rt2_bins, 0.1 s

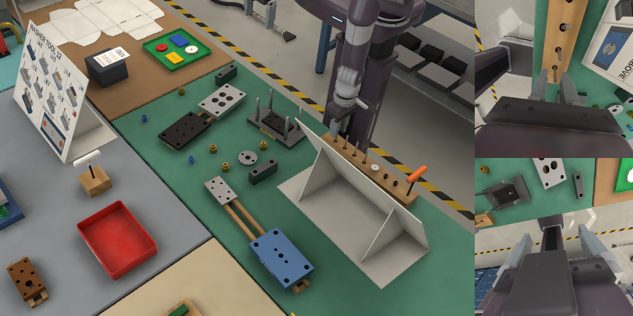R 333 -101 1152, 0 0 -100, 0 -100 0, 94. L 319 280 930, 0 0 -100, 100 1 0, 27. Base. Camera 1239 919 1974, -42 -53 -74, -78 62 0

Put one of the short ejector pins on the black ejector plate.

0 128 128 128 128 128 128 0 128 128 127 128 128 128 255 128 128 128
